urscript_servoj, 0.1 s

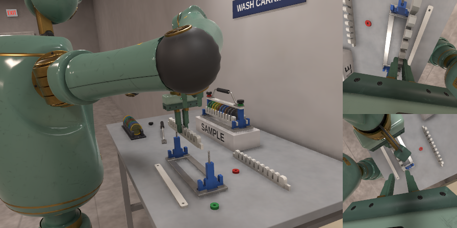R joints 106 70 -81 129 -106 102 145, 378 -238 283, 13 28 -95, 90 -43 0, 30. L joints 78 -10 -71 79 118 -136 34, 412 -116 169, 1 0 -100, -99 16 -1, 12. Torso joints 357. Base. Camera -13 -845 434, 45 86 -24, 87 -48 -8
servoj([1.8521, 1.2219, -1.4165, 2.2500, -1.8471, 1.7736, 2.5273]) # right
rq_move(186) # right
servoj([1.3645, -0.1824, -1.2410, 1.3720, 2.0610, -2.3720, 0.5960]) # left
rq_move(228) # left
set_torso([0.357])
set_base([0.000, 0.000, 0.0000])

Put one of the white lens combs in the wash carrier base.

servoj([1.3179, -0.1906, -1.2425, 1.3422, 2.0013, -2.3486, 0.5580]) # left
rq_move(236) # left
set_base([0.000, 0.000, 0.0001])
